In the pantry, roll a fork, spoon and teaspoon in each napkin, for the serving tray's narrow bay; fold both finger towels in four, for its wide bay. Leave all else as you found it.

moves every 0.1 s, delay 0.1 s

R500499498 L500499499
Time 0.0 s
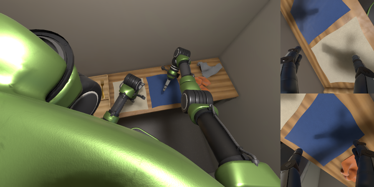C568 R552701362500600500551501586126t500425646i512574647m488574647e556621294 L494701340524588541455548425126t500575645i512426647m488426647e445652256 E531567

E510495
E534482
E568465
E602447
E625436
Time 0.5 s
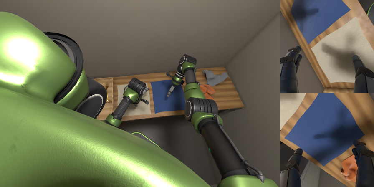C566 R562698354500600499557501582126t500425646i512574647m488574647e561618286 L502698336527588539450548428126t500575645i512426647m488426647e447650255 E537564

E632432
E620438
E592452
E556471
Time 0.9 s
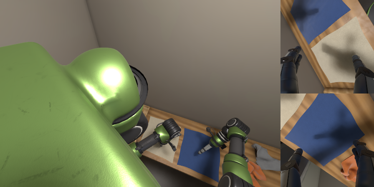C551 R607700304499600500589501546126t500425646i512574647m488574647e575620244 L546700316542588522422548460126t500575645i512426647m488426647e460651271 E566549

hold
hold
hold
hold
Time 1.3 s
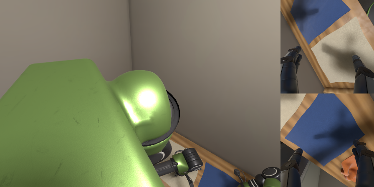C543 R624710278499600500597501523126t500425646i512574647m488574647e578630228 L568710304546588511414548480126t500575645i512426647m488426647e473662281 E577543

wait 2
R502502495501503498500 L497499499501503499500
R506504490502506496500 L495498499502506499500
R510508482503511493500 L493497500504510498500
R512509476503515490500 L491496501505513498500
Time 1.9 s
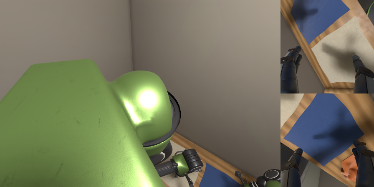C543 R625708274501600500598499519126t500425646i512574647m488574647e577628224 L568707302547588510414548483126t500575645i512426647m488426647e472658281 E577543

R512510471504518489500 L490496501506516497500
R511508468504520488500 L490496502507517498500
R509505466504521488500 L489497502507518498500
R506502465504521489500 L489497502507518499500
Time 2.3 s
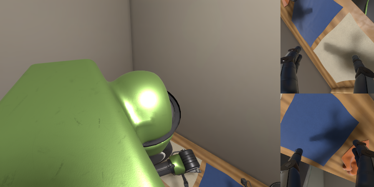C543 R629711267512599503599488502126t500425646i512574647m488574647e571639215 L565706303551586507414551500126t500575645i512426647m488426647e468656280 E577543

R503499464505521489500 L488498503507517499500
R500497463505521490500 L488497503507517500500
R496494462506520490500 L487498503507517501500
R493490461506520491500 L487497502507517501500
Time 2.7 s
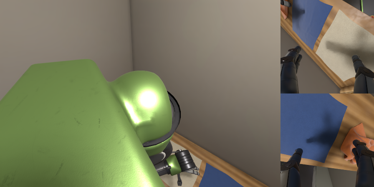C543 R631711256524597504595477478126t500425646i512574647m488574647e561649204 L562705304553585503416551520126t500575645i512426647m488426647e464655278 E577543

R491487461506521491500 L486498502508517502500
R489484460506521491500 L485497502508517502500
R487482460506521491500 L485497503508517502500
R484481459506521492500 L485497503507517503500
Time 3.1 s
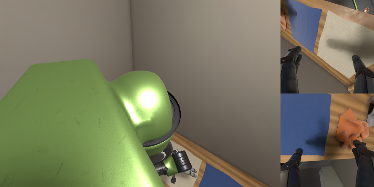C543 R630707244534594503585470456126t500425646i512574647m488574647e549656194 L558704305551586500421547539126t500575645i512426647m488426647e460653277 E577543

R483485457505522493500 L484498503507517503500
R483491454503522495500 L484498502507517504500
R483498452501523497500 L483497503508517504500
R483502451500523498500 L484496504508516505500
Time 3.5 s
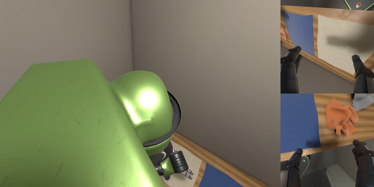C543 R625703231542591500570467436126t500425646i512574647m488574647e536660185 L554704306548587497429541557126t500575645i512426647m488426647e456651276 E577543

R481504450500524499500 L483496504508516505500
R480505450499524499500 L482497505507516506500
R478505451499524499500 L481496505508516506500
R476505453499523499500 L480496505508516506500
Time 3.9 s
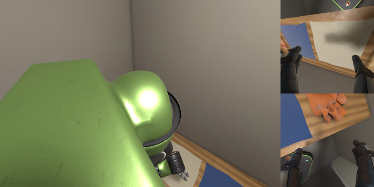C543 R620703215542590489551467421126t500425646i512574647m488574647e525661180 L549703307543590496438532572126t500575645i512426647m488426647e452649274 E577543

R474503454500523499500 L481496505508516507500
R472501456500523499500 L481496506508515507500
R471499457500524499500 L482495506507515507500
R471497459500524499500 L482495507507515508500
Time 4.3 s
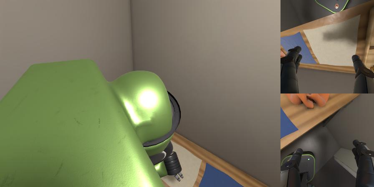C543 R612705200538590479529466410126t500425646i512574647m488574647e513661177 L543702309536593497450522584126t500575645i512426647m488426647e449646273 E577543

R471496461500524499500 L482495507508515508500
R470495463500524499500 L481495507508515509500
R469494465500524499500 L481494507508515509500
R469493468501523499500 L481493508507514509500
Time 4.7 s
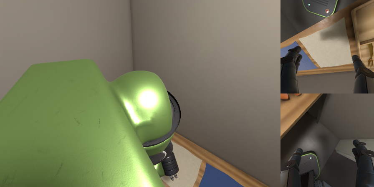C543 R603704188533590470505467406126t500425646i512574647m488574647e501659176 L537700312527596499463511592126t500575645i512426647m488426647e446644272 E577543

R472493472500520499500 L484493507506512508500
R477494478500516499500 L487495505505510506500
R485496486 L492497503
L497498502502503502500
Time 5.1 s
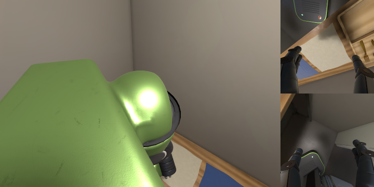C543 R594702178526590464483468407126t500425646i512574647m488574647e491656177 L532698314519598503476502597126t500575645i512426647m488426647e443642270 E577543

L499499501
hold
hold
hold
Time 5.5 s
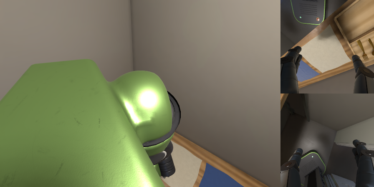C543 R592701177525589463479468408126t500425646i512574647m488574647e489655178 L531698314517598504479500598126t500575645i512426647m488426647e443641270 E577543

B500500506
B500500517
B500500531
B500500543
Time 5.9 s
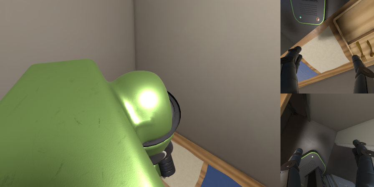C543 R592701178525589463480467408126t500425646i512574647m488574647e489655178 L530698315517598504477500597126t500575645i512426647m488426647e442641271 E577543

B500500554
B500500563
B500500571
B500500577
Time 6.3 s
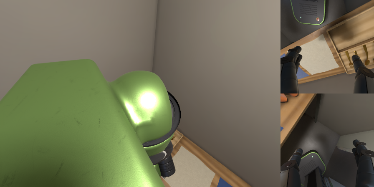C543 R594699176526589463481467407126t500425646i512574647m488574647e490654175 L529696312517598504476500597126t500575645i512426647m488426647e443640268 E577543

B500500581
B500500582
B500500581
B500500579
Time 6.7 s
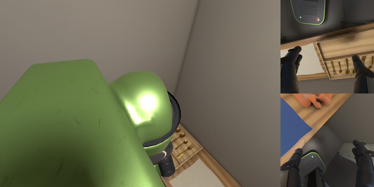C543 R594701178526589463481467407126t500425646i512574647m488574647e490655177 L530698315517598504476500597126t500575645i512426647m488426647e444641270 E577543

B500500574
B500500567
B500500558
B500500549
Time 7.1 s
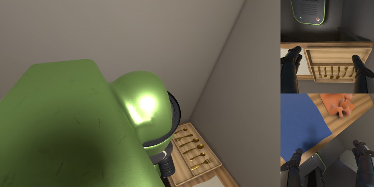C543 R595704179526589463482467407126t500425646i512574647m488574647e492658177 L530700315517598504476500597126t500575645i512426647m488426647e444644270 E577543

B500500537
B500500524
B500500511
hold
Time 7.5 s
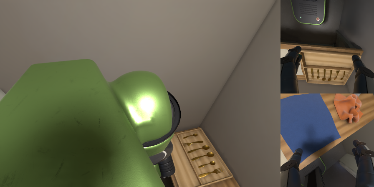C543 R597706176526589463482467407126t500425646i512574647m488574647e495661174 L532703312517598504476500597126t500575645i512426647m488426647e446646266 E577543

hold
E499501
E487504
E463511
E431521
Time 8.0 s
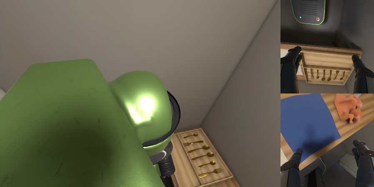C543 R597706176526589463482467407126t500425646i512574647m488574647e495660174 L532703312517598504476500597126t500575645i512426647m488426647e445646266 E577543

E397530
E369539
E349544
E340548
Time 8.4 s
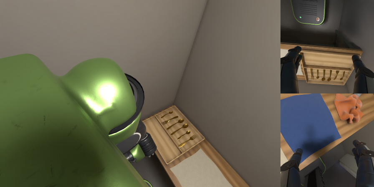C548 R606700206535589472507467406126t500425646i512574647m488574647e508654177 L507697320515598509451500587126t500575645i512426647m488426647e436640252 E557549

E341547
E353544
E375537
E406528
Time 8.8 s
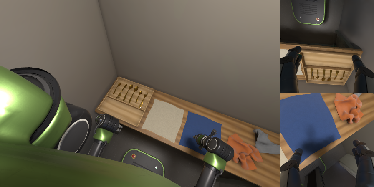C559 R597695276545589498562467429126t500425646i512574647m488574647e536650193 L450692307507598516408500540126t500575645i512426647m488426647e433635210 E519560

E442517
hold
hold
hold
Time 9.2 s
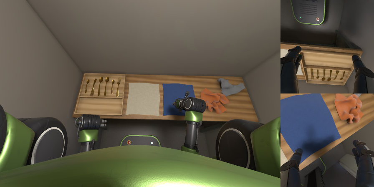C566 R579694313542589515585467458126t500425646i512574647m488574647e554649213 L431691286500598517400500502126t500575645i512426647m488426647e453634190 E501566

hold
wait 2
L500501509t500497500i500504500m500504500
L500503520499500500500t500488500i500512500m500512500
L500505536497500500500t500488500i500512500m500512500
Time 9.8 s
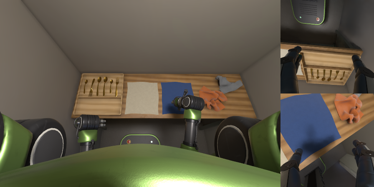C566 R578694314542589516585467460126t500425646i512574647m488574647e554649215 L430691285500598517400500500126t500575646i512427647m488427647e454635189 E500566

L499507548496500500500t500489500i500511500m500511500
L499508557495500500500t500489500i500511500m500511500
L500508561496500500500t500489500i500511500m500511500
L501509561496500500500t500489500i500511500m500511500
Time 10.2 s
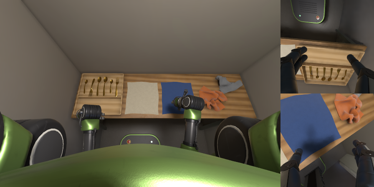C566 R578694315542589516586467460126t500425646i512574647m488574647e554649215 L430693298500599514400500500102t500560646i512442647m488442647e452644204 E500566

L501509560496500500500t500489500i500511500m500511500
L500509559496500500500t500489500i500511500m500511500
L500509558495500500500t500489500i500511500m500511500
L500509558496500500500t500489500i500512500m500512500
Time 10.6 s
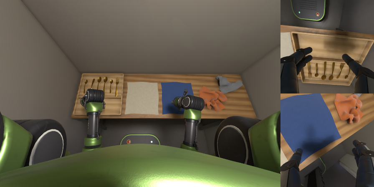C566 R578694314542589516585467460126t500425646i512574647m488574647e554649214 L430696316500600509400500500075t500546646i512455647m488455647e450652225 E500566

L500508559496500500500t500489500i500512500m500512500
L500508560496500500500t500488500i500512500m500512500
L500508560496500500500t500488500i500512500m500512500
L501511559496500500500t500492498i500506499m500506499
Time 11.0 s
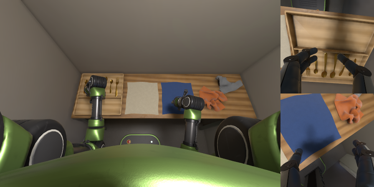C566 R578694314542589516585467460126t500425646i512574647m488574647e554649214 L430699335500600504400500500048t500533646i512468647m488468647e450655247 E500566

L501515558t500497500i500503500m500503500
L501522555t500493498i500505499m500505499
L500527550500500500500t500485496i500512497m500512497
L500527540t500497499i500503499m500503499
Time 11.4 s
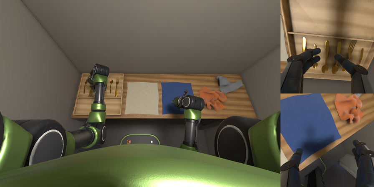C566 R578694314542589516585467460126t500425646i512574647m488574647e554649214 L430704353500600500400500500033t500525645i512475647m488475647e449653267 E500566

L500523530t500504502i500498501m500498501
L500515518t500508503
hold
hold
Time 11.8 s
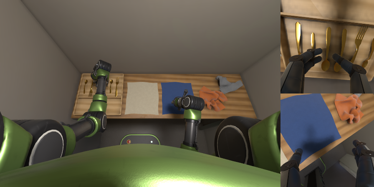C566 R578694314542589516585467460126t500425646i512574647m488574647e554649214 L430712364500600500400500500028t500523645i512478646m488478646e449649278 E500566

hold
hold
hold
hold
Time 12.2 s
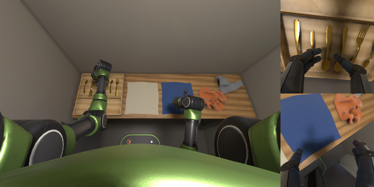C566 R578694314542589516585467460126t500425646i512574647m488574647e554649214 L430713365500600500400500500030t500524646i512477647m488477647e449649279 E500566

hold
L499499498
hold
hold
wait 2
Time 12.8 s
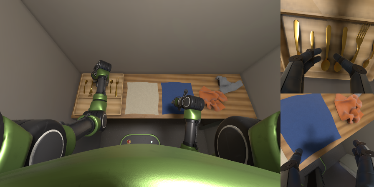C566 R578694314542589516585467460126t500425646i512574647m488574647e554649214 L430713365500600500400500500030t500524646i512477647m488477647e449649279 E500566

L500502499
L501506499
L501512499
L501516499
L501519499500499499500
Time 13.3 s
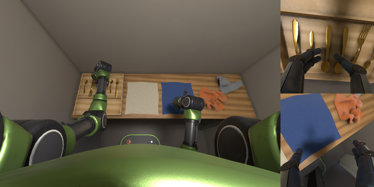C566 R578694314542589516585467460126t500425646i512574647m488574647e554649214 L430715365500600500400500500030t500524646i512477647m488477647e449649279 E500566

L501520499
L501518499
L501514499500500500500
L500509499
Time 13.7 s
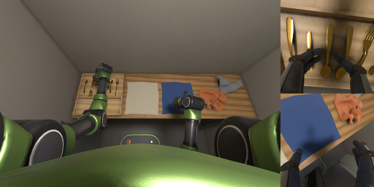C566 R578694314542589516585467460126t500425646i512574647m488574647e554649214 L430721365501600500400501499030t500524646i512477647m488477647e449649280 E500566

L500504499
hold
L500499499
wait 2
Lt500494500i500505500m500505500
hold
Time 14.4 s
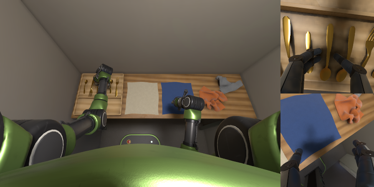C566 R578694314542589516585467460126t500425646i512574647m488574647e554649214 L430723365500600500400500500030t500524646i512477647m488477647e449648280 E500566

Lt500494500i500506500m500506500
Lt500494500i500506500m500506500
Lt500494500i500506500m500506500
Lt500494500i500506500m500506500
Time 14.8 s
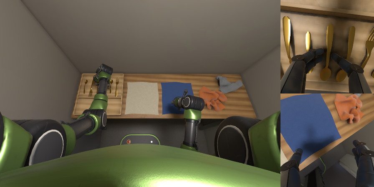C566 R578694314542589516585467460126t500425646i512574647m488574647e554649214 L430723365500600500400500500017t500517646i512483647m488483647e449648280 E500566

Lt500494500i500506500m500506500
Lt500494500i500506500m500506500
Lt500499500i500501500m500506500
Lt500497499i500503499m500502499
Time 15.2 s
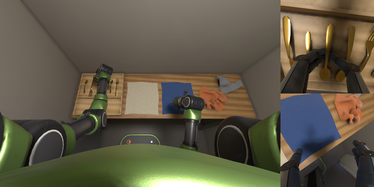C566 R578694314542589516585467460126t500425646i512574647m488574647e554649214 L430723365500600500400500500006t500511646i512488648m488489647e449648280 E500566

Lt500493496i500505497m500504497
Lt500489495i500508497m500506497
Li500508497m500507497
Lt500491496
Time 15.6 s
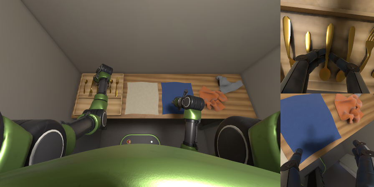C566 R578694314542589516585467460126t500425646i512574647m488574647e554649214 L430723365500600500400500500004t500510645i512489647m488490647e449648280 E500566

hold
Lm500504499
Lt500497499i500503499m500503499
hold
